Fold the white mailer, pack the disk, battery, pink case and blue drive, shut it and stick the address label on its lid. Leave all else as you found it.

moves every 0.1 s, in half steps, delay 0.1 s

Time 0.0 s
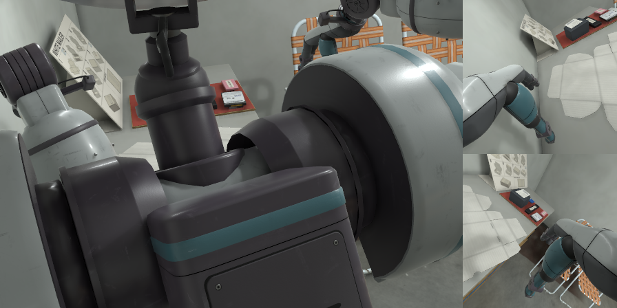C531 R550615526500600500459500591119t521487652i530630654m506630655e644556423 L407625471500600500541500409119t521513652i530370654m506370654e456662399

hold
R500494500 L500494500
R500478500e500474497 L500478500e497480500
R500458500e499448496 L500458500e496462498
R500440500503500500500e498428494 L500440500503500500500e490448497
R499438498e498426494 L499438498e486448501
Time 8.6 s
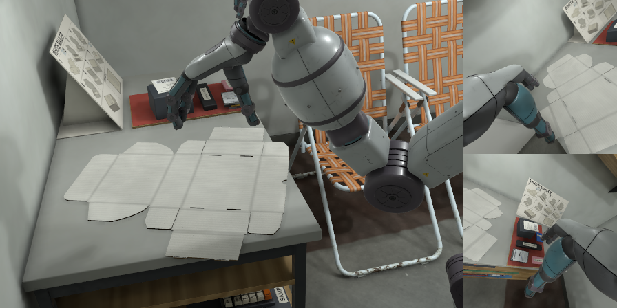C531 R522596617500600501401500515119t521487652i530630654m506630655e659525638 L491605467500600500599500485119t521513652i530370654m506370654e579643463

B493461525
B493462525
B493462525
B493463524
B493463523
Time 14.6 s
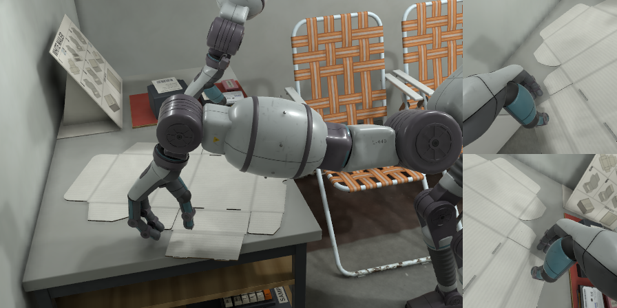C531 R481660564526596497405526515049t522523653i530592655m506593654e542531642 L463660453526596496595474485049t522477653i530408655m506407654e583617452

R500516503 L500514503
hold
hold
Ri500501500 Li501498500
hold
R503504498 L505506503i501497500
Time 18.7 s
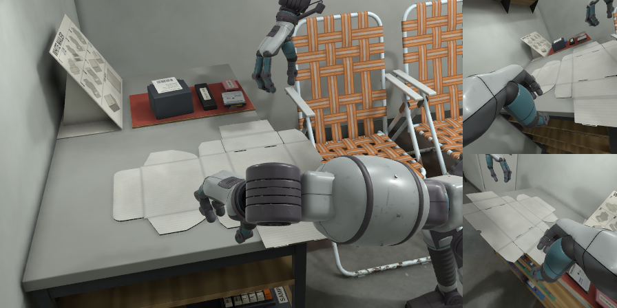C531 R533638583513598484415503447050t522522653i530593654m506593655e593536701 L492649438490594532557532424049t522477653i530407655m506407654e610632432

R564486529487484503500 L471500467511542520500
R553490525488488502500 L476498476510534515500
R532494515493492501500 L484498487505520509500
R512498506
hold
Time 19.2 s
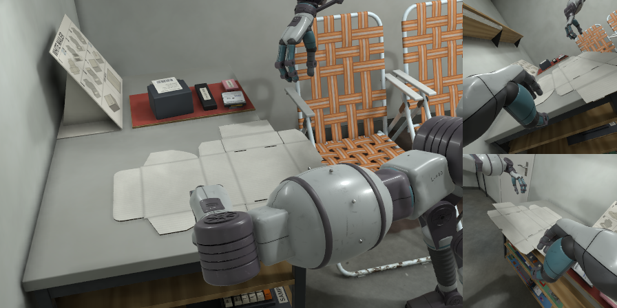C531 R548634589512596475423493437050t522522653i530593654m506593655e622560713 L485648431488588546523548415049t522477653i530407655m506407654e591610431

hold
hold
hold
hold
R501500502
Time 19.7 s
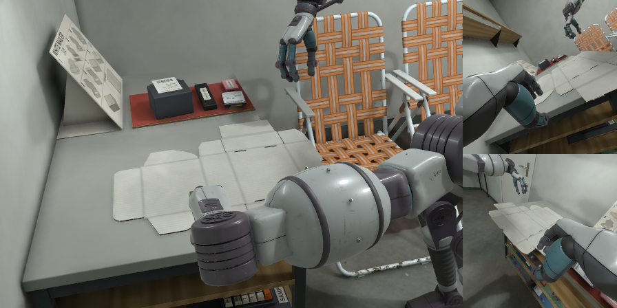C531 R548634589512596476423494437050t522522653i530593654m506593655e622559713 L485648431488588545523547415049t522477653i530407655m506407654e591611431

hold
hold
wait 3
R501502502
R501502502500502500500
R501504502499502498500
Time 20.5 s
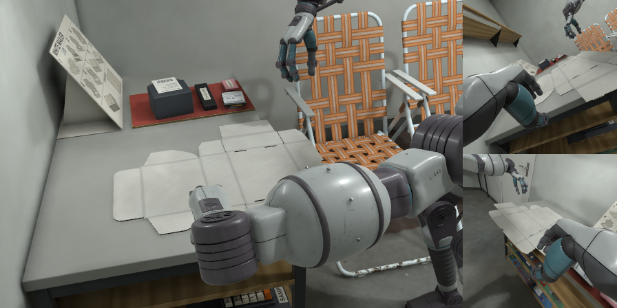C531 R548634589512596476423494437050t522522653i530593654m506593655e623560713 L485648431488588545523547415049t522477653i530407655m506407654e591611431

R502504503500502497500
R502506503500504497500
R502506503499504496500
R505506503499504496500e510518500
R505506503501504494500e508518501
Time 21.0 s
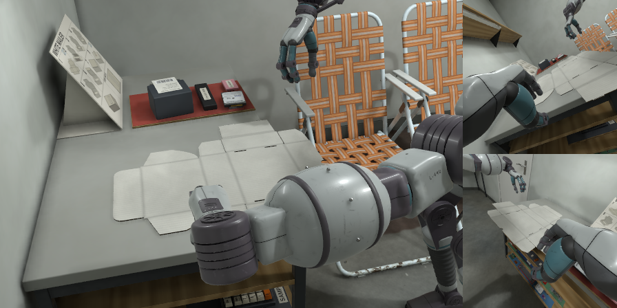C531 R549636590514596475421496439050t522522653i530593654m506593655e624562713 L485648431488588545523547415049t522477653i530407655m506407654e591611431

R507508502501506494500
R507510502501506494500e507518499
R507510502499508493500e512526498
R508510501499508493500e512528498
R509512498499508493500e509526498
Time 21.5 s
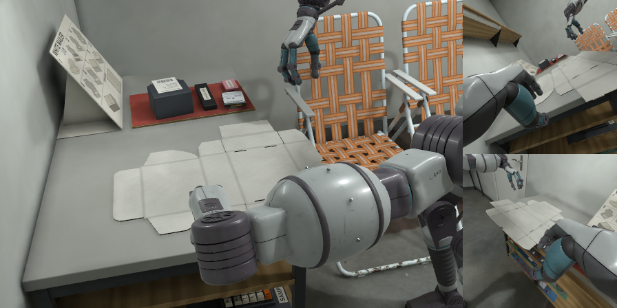C531 R550637590517595474418500443050t522522653i530593654m506593655e626566713 L485649431488588545523547415049t522477653i530407655m506407654e591611431

R510514497499506493500e509528498
R508512494498506491500e505530496
R512514493500506490500e503532495
R511514488500508490500e502536493
R512512486500508490500e503538495
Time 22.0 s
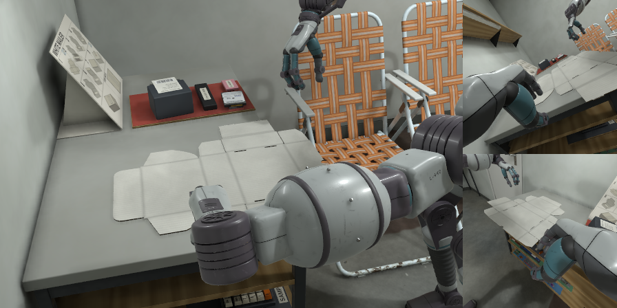C531 R553641589523593472414506449050t522522653i530593654m506593655e628575712 L485649431488588545523547415049t522477653i530407655m506407654e591610431

R513514484498506488500e498538491
R514514482497506490500e498540488
R513514477497506490500e496540488
R512514473498506488500
R512512470498504488500
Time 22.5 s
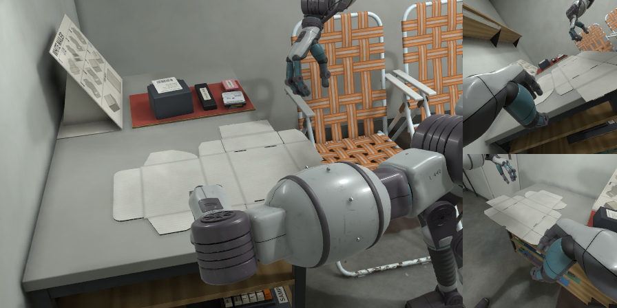C531 R557644585530590469413512453050t522522653i530593654m506593655e627583710 L485648431488589545523547415049t522477653i530407655m506407654e591611431

R514510466498504488500e484542482
R515510465500502490500e481542479
R515508460500502490500e477542477
R515508458500502490500e473542476
R515508455500502490500e469540474
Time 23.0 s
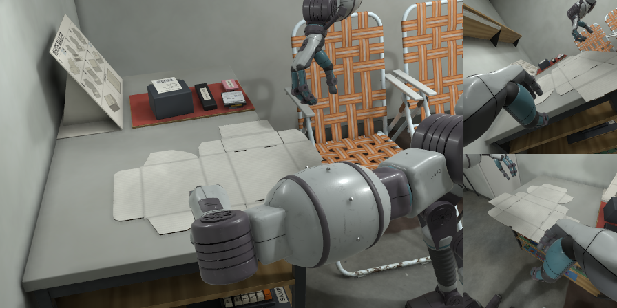C531 R561647575538587467413522456050t522522653i530593654m506593655e621597703 L485648431488588545523547415049t522477653i530407655m506407654e591610431

R515506455500500490500e465538472
R516502452500498490500e461536470
R516502452503498490500e457534468
R517500451504498492500e455532466
R517500451505498493500e454530465
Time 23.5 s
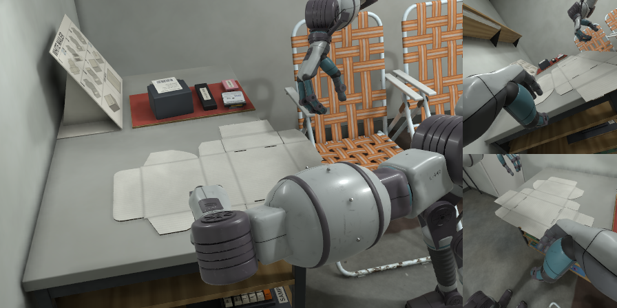C531 R565648564545583468415529456050t522522653i530593654m506593655e613604697 L485648431488589545523547415049t522477653i530407655m506407654e591611431

R518498452505496493500e451526464
R518496452505496493500e449522461
R517496454506494495500e446518461
R515496455506494498500e445514459
R515496458509494498500e443510461
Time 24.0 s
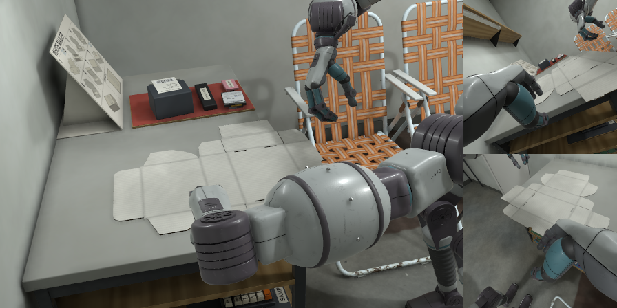C531 R570647551551582474419536455050t522522653i530593654m506593655e598611686 L485648431488588545523547415049t522477653i530407655m506407654e591610431

R516494459509494498500e442506459
R516492462509494498500e442502459
R515494465510494500500e442498459
R514494469511494501500e444494458
R512494470511494504500e445490459
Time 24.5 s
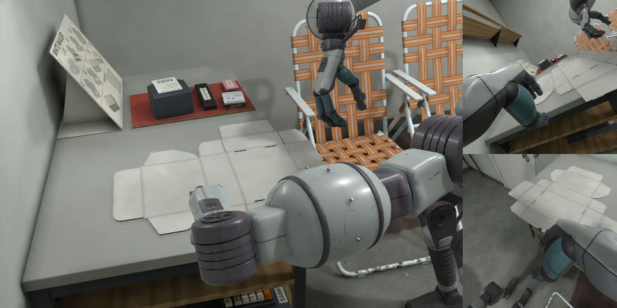C531 R574646543553583482421540454050t522522653i530593654m506593655e586612677 L485649431488589545523547415049t522477653i530407655m506407654e591611431

R513496474511496504500e448488460
R513496477511496504500e448486460
R509494480511496504500e449482461
R506494482512496506500e451480460
R506496485512496506500e455478462
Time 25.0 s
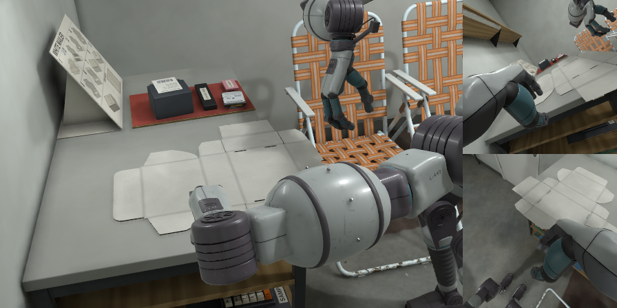C531 R577645537550586493421542455050t522522653i530593654m506593655e573609667 L485649431488589545523547415049t522477653i530407655m506407654e591611431

R506496488512496506500e456476464
R504498489512496506500e458476467
R502496493512496508500e461474467
R501496494511496507500e465474469
R500496497511498507500e468476472
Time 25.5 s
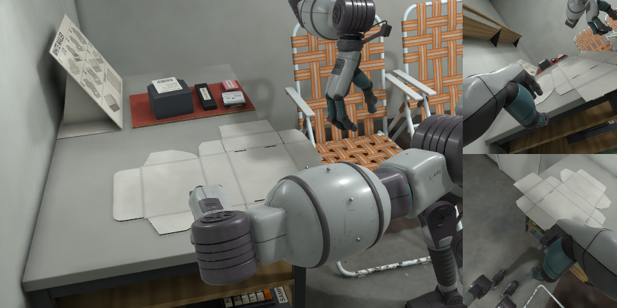C531 R578644534545589503420542456050t522522653i530593654m506593655e562603658 L485648431488588545523547415049t522477653i530407655m506407654e591610431

R499496496511498507500e469478471
R500496497509498508500e473476476
R499498498508498507500e475476479
R497498500507498505500
R497498500507500505500e481482482
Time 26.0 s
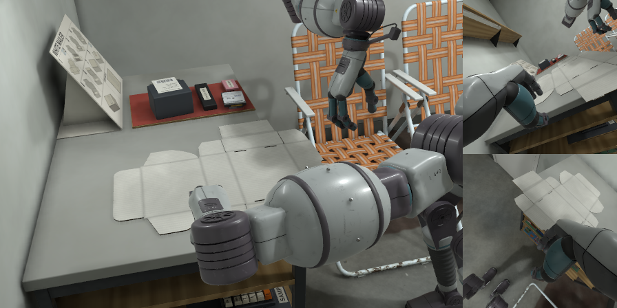C531 R577644534539591511418540458050t522522653i530593654m506593655e555597652 L485648431488588545523547415049t522477653i530407655m506407654e591610431

R497498500507500505500e482480484
R498498501507500505500e486482486
Re490488490
R500498500502498503500
hold
